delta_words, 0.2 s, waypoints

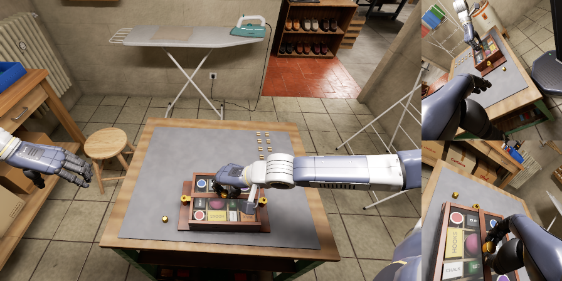R 46 595 313, -4 100 3, -86 -5 52, 18, tips 15 32 124, 23 64 125, 6 64 124, -10 43 56, -22 42 51. L -397 487 283, 0 100 0, -100 0 -6, 96, tips 15 12 123, 21 -106 124, 4 -106 125, -13 -107 122, -28 -104 102. Base. Camera 698, 0 74 67, 100 0 0

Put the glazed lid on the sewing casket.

R down 1 tipaway 0 close 13t500499500i500501500m500501500r500499500l501500500 L right 0
